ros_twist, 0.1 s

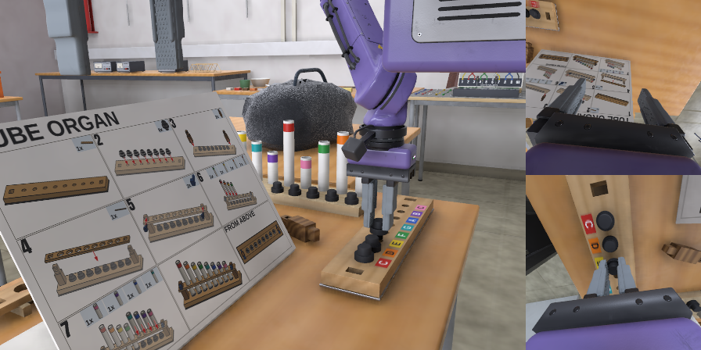R 198 -56 65, 0 0 -100, 100 7 0, 19. L 301 330 327, 0 0 -100, 0 100 0, 94. Base. Camera -26 603 330, 54 -80 -27, -83 -55 -2

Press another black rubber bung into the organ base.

right_twist: {linear: {x: -0.003, y: -0.007, z: -0.006}, angular: {x: 0.00, y: 0.00, z: 0.00}}
right_gripper: {position: 0.000}
left_twist: {linear: {x: 0.000, y: 0.000, z: 0.000}, angular: {x: 0.00, y: 0.00, z: 0.00}}
left_gripper: {position: 0.094}
cmd_vel: {linear: {x: 0.000, y: 0.000}, angular: {z: 0.00}}
